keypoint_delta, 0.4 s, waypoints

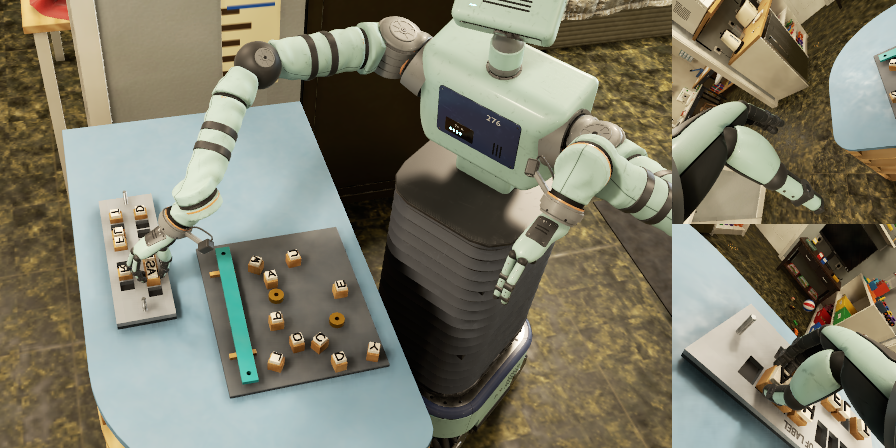R -257 1264 1054, 0 100 0, -96 0 -29, 21, tips 13 23 104, 18 56 105, 3 56 105. L 353 972 842, 0 100 0, 63 0 78, 81, tips 13 10 103, 18 -89 104, 3 -90 105. Base. Camera 1308, 5 72 69, 100 -8 0

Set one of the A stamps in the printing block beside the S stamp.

R500502500485500495514500504t502520493i499488496m500492497 L500500500 B500500500
